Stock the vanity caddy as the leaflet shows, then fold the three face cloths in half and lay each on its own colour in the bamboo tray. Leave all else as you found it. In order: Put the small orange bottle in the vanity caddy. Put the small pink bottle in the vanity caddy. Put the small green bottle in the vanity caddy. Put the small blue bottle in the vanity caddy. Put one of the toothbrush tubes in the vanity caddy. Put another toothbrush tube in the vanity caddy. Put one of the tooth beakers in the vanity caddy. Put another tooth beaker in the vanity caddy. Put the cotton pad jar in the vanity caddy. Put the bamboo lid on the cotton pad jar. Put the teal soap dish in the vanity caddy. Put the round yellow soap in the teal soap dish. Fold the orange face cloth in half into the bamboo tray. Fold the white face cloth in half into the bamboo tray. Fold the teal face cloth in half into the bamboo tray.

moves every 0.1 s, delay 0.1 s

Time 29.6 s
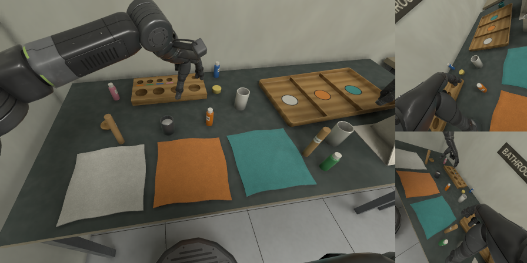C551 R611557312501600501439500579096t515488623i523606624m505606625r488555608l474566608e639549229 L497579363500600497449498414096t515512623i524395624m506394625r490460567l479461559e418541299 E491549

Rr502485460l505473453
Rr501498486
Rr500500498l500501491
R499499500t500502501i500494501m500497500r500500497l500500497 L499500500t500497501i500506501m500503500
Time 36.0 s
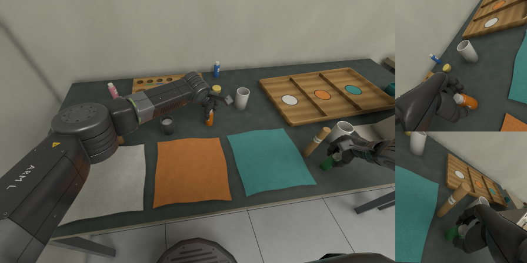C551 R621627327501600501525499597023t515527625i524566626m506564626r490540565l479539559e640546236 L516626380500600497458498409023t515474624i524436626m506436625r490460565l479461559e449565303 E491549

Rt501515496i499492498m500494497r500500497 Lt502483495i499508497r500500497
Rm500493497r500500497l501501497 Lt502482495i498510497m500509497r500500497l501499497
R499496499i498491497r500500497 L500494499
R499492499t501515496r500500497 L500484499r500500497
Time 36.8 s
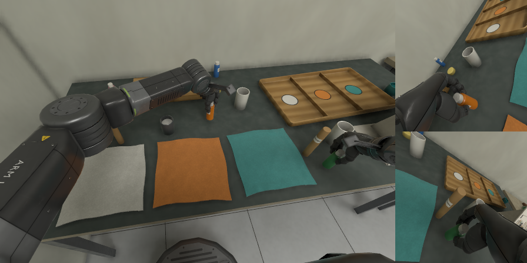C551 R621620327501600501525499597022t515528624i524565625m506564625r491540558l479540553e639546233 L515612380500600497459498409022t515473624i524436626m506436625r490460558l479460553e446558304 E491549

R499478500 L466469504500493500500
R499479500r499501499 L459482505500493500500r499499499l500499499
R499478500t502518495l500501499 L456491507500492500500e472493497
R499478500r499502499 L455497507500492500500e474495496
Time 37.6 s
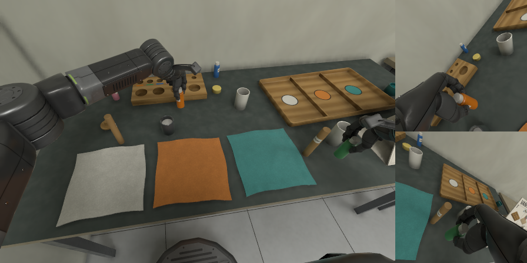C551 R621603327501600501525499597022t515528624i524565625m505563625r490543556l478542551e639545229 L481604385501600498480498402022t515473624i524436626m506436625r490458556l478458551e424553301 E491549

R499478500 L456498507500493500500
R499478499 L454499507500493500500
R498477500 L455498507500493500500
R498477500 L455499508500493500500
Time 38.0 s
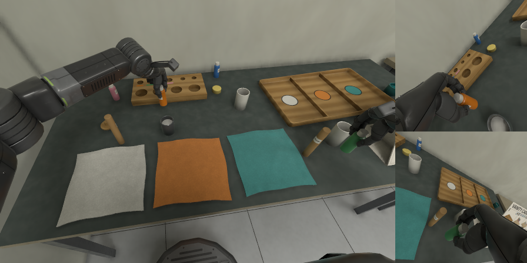C551 R621595327501600501525499597021t515528624i524565625m505563625r490543556l478542551e639545228 L463604388501600498490498401022t515473624i524436626m506436625r490458556l478458551e416554298 E491549

R499478500e500504502 L456499508500494500500e486498494
R499479500 L456499508500494500500e488497495
R499481500 L461498507500494500500
R499485499 L470498506500496500500
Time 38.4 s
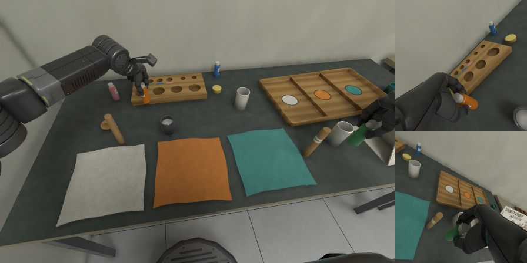C551 R621587327501600501525499597021t515528624i524565625m505563625r490543556l478542551e639546229 L446604391502600498499498400022t515473624i524436626m506436625r490458556l478458551e410553296 E491549

R499490499 L481499503500498501500
hold
L498498500501499500500
hold
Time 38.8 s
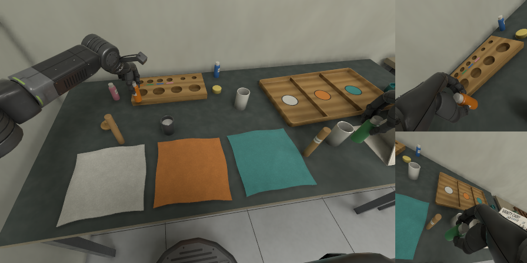C551 R621584327501600501525499597021t515528624i524565625m505563625r490543556l478542551e639546229 L441604392501600498501498400022t515473624i524436626m506436625r490458556l478458551e410553295 E491549

L499499499
hold
hold
B501500500
B507500500
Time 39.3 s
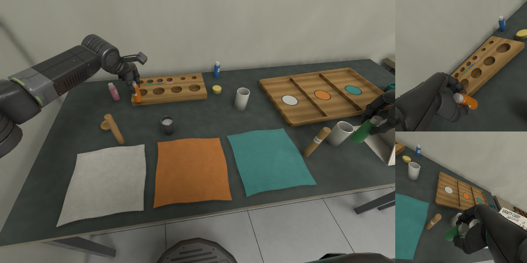C551 R621585327501600501525499597021t515528624i524565625m505563625r490543556l478542551e639546229 L441604392501600499501499400022t515473624i524436626m506436625r490458556l478458551e410554295 E491549

B518501500
B531502500
B543503500
B552503500
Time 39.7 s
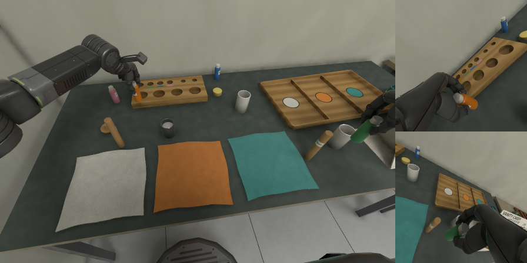C550 R621584328501600501525499597021t515528624i524565625m505563625r490543556l478542551e638546234 L441603393501600499501499400022t515473624i524436626m506436625r490458556l478458551e409554300 E491549

B558503500
B559503499
B558504499
B553503500
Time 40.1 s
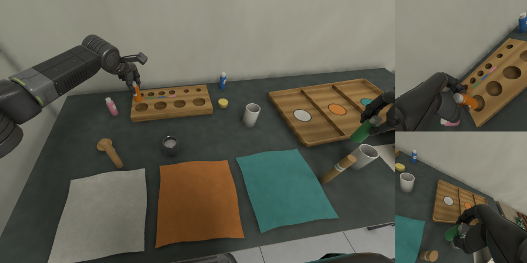C551 R621585327501600500525499597021t515528624i524565625m505563625r490543556l478542551e639546231 L441604392501600499501498400022t515473624i524436626m506436625r490458556l478458551e409553297 E491549

B545503500
B534502500
B522501500
hold
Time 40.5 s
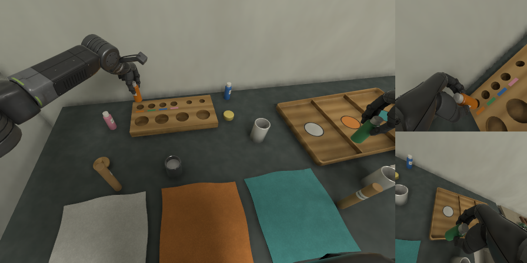C551 R621585326501600500525500597021t515528624i524565625m505563625r490543556l478542551e640546228 L441605391501600498501498400022t515473624i524436626m506436625r490458556l478458551e409553294 E491549

hold
hold
hold
hold
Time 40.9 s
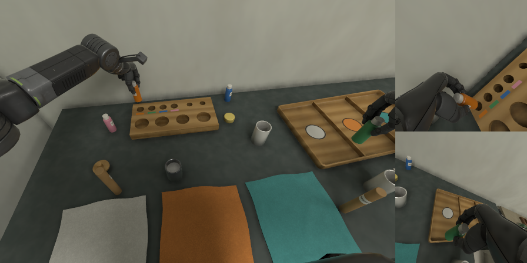C551 R621584327501600501525499597021t515528624i524565625m505563625r490543556l478542551e639546230 L441603392501600499501499400022t515473624i524436626m506436625r490458556l478458551e409553296 E491549

hold
hold
hold
L499498498
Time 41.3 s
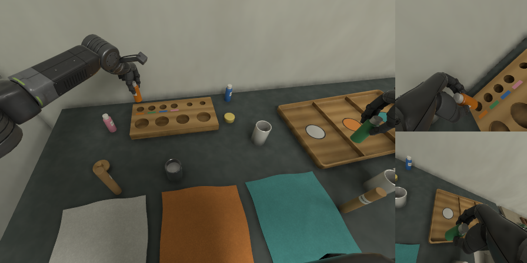C551 R621585327501600500525499597021t515528624i524565625m505563625r490543556l478542551e640546229 L441604392501600498501498400022t515473624i524436626m506436625r490458556l478458551e410554295 E491549

Li499510497m499509496r500499499
hold
E510498
E530494
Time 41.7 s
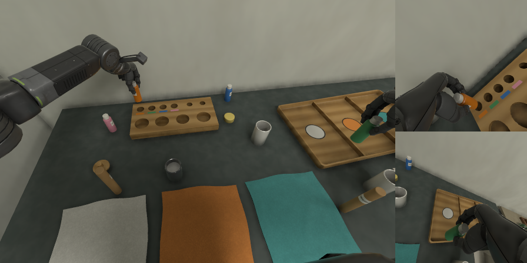C551 R621585327501600501525499597021t515528624i524565625m505563625r490543556l478542551e639546229 L441604392501600499501499400022t515473624i524436625m505437625r490457556l478458551e410554295 E491549

Ri498488496m501492497 E552490
E559488
E545491
hold
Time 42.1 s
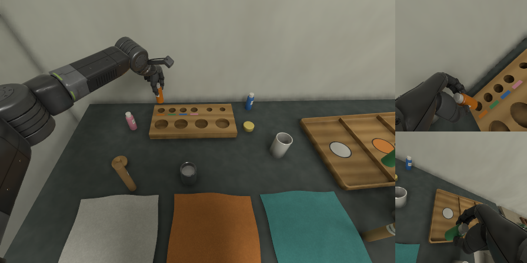C549 R637585303501600500543499590022t515528624i524565625m507564625r490543556l478542551e637546203 L473605401501600498482499402022t515473624i524436625m505437625r490457555l478458551e424554311 E502546

hold
hold
hold
hold
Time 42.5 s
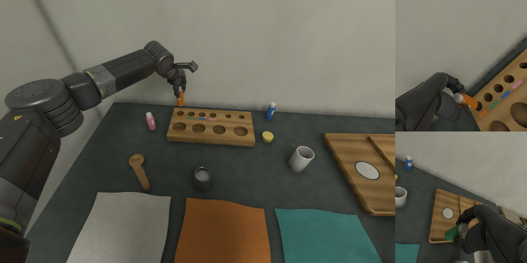C548 R642586295501600500548499588022t515528624i524565625m507564625r490543556l478542551e635547195 L483605402501600498476499403022t515473624i524436625m505437625r490457555l478458551e429555316 E506546

hold
L499504500
L498510500
L497516501
L497519502499500500500
L497520503499500499500t502481495i498511497
